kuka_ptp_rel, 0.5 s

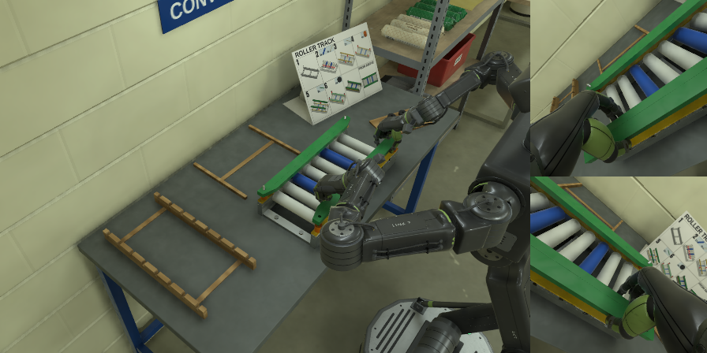R joints 87 53 -101 128 -137 72 -96, 443 -169 127, 0 2 -100, 100 1 0, 21, tips 16 22 124, 16 70 125, 6 45 62, -10 43 56, -22 42 51. L joints 86 52 -100 128 42 -76 84, 443 170 128, 0 1 -100, -100 0 0, 34, tips 15 -22 124, 23 -71 125, 7 -71 125, -10 -42 56, -22 -42 51. Torso joints 471. Base. Camera -2 1027 1156, 45 -55 -70, -77 -63 0

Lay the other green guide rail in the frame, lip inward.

R: PTP_REL {A1 -0.93, A2 -0.82, A3 -0.37, A4 -0.50, A5 -1.12, A6 0.01, A7 0.91}
R: GRIP(5.6)
L: PTP_REL {A1 -0.87, A2 0.35, A3 -0.36, A4 -0.42, A5 -1.05, A6 0.82, A7 -0.11}
L: GRIP(19.1)
